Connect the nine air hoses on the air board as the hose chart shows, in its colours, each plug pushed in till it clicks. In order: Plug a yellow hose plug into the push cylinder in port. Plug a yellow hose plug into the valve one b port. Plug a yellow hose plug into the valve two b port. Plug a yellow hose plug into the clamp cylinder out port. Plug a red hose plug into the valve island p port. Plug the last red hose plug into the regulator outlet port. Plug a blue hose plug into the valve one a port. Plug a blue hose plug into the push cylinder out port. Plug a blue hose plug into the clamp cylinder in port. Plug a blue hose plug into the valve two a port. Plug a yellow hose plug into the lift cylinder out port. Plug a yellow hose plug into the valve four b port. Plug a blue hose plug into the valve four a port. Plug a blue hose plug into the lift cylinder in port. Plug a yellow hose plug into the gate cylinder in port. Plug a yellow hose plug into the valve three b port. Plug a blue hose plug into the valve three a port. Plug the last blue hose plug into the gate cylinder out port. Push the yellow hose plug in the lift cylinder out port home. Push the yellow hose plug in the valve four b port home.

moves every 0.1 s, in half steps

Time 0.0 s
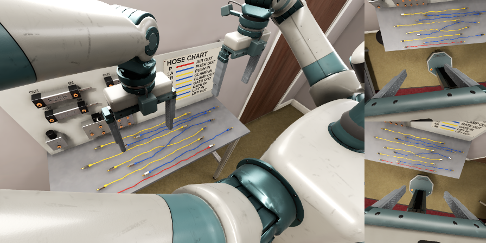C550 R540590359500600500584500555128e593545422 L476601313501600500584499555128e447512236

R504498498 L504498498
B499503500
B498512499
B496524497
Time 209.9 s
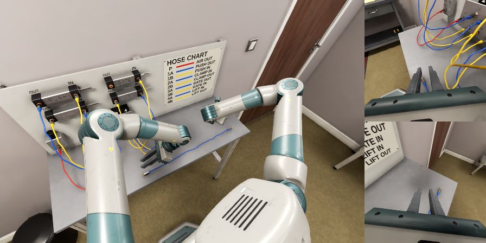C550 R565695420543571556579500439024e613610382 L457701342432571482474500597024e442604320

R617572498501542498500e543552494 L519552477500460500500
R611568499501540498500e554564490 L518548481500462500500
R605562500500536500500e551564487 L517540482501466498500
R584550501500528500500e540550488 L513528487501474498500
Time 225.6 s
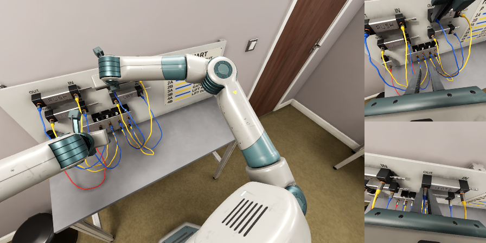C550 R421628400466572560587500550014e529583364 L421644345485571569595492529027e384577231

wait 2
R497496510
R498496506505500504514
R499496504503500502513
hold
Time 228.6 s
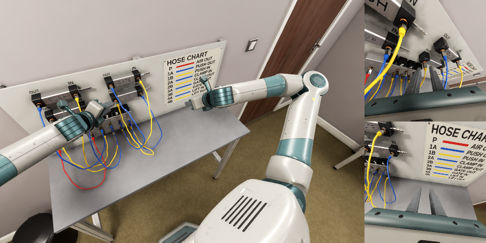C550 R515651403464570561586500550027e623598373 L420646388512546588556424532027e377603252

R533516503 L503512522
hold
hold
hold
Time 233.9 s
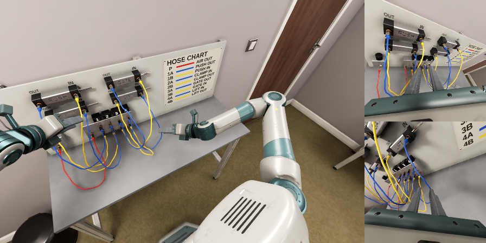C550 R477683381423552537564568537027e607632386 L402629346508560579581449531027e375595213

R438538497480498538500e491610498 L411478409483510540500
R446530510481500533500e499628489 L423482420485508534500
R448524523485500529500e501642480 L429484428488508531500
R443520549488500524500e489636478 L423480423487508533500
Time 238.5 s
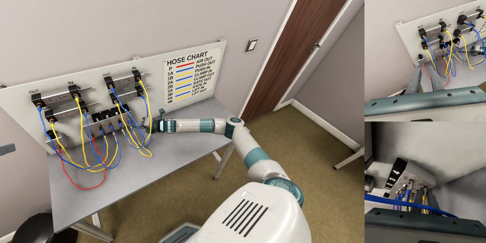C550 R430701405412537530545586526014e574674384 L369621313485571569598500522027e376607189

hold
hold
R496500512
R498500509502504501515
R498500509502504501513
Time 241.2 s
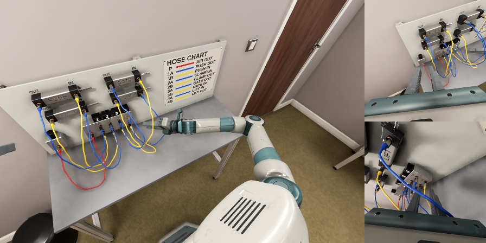C550 R454690397412537531545585526027e598669383 L368622314485571569598500522027e376608189

R559488429501500498500
R579478414504500495500
R586468418510500485500
R588462435517500472500e534434509
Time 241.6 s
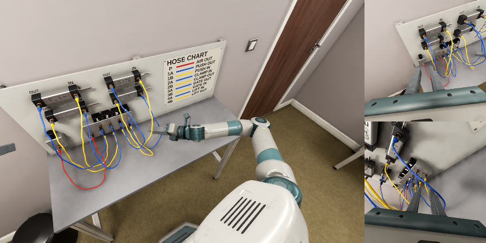C550 R465688385414539532548583528027e606669381 L369622313485571569598500522027e376608189

R584458462522500463500
R581456488524500457500
R579452507523500455500
R581446521525498453500
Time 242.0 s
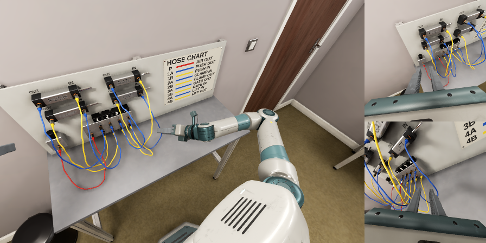C550 R478681381423551538564567537027e609654384 L368622313485571569598500522027e376607189

R582438532523496455500
R583432538525494456500
R583424541525490456500
R578418540525488459514 L501496498500500500514
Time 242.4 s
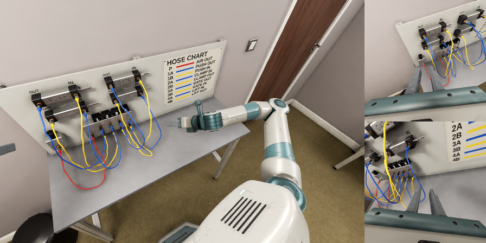C550 R491671387436563545576544548027e614638384 L369622314485571569598500522027e376607189

R573410537525486459500 L501498498
R565406534527484460515 L501498498500500500515
R559400529526482462500e514416486
R551400523526482464514 L504498498500500500514
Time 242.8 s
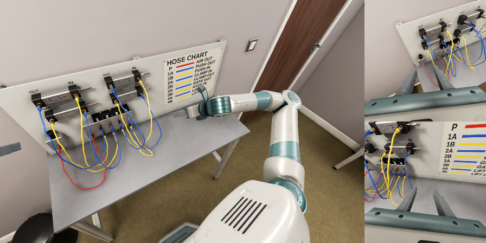C550 R502656393447569549578518559056e618624382 L368622314485571569598500522056e376607189

R540414517521486471500
R528434510516488480500
R516460505
R509480502
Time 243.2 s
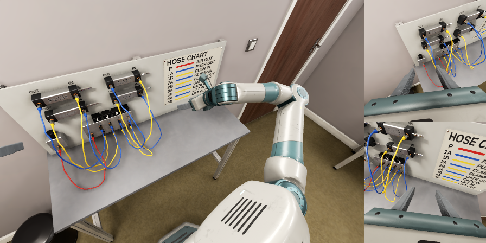C550 R507645395452570552575502566070e619616380 L369622313485571569598499522070e376607189

hold
R503496500501500498500
R503498500
L501498498
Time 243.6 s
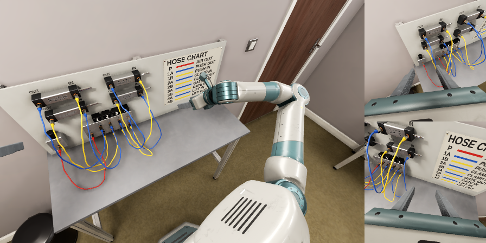C550 R507644396453570553575500567070e619615380 L369622313485571569598499522070e376607189

hold
hold
hold
hold
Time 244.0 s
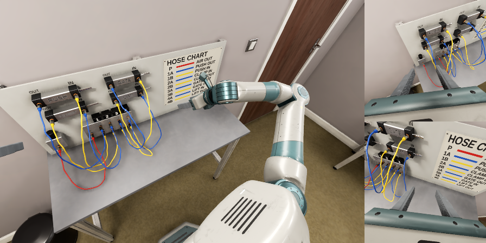C550 R507644396453570553575500567070e619615380 L368622314485571569598499522070e376607189

hold
hold
hold
hold
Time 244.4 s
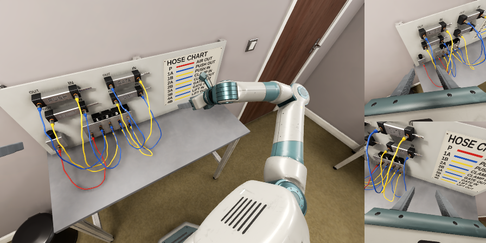C550 R507644396453570553575500567070e619616380 L368622314485571569598499522070e376607189

done
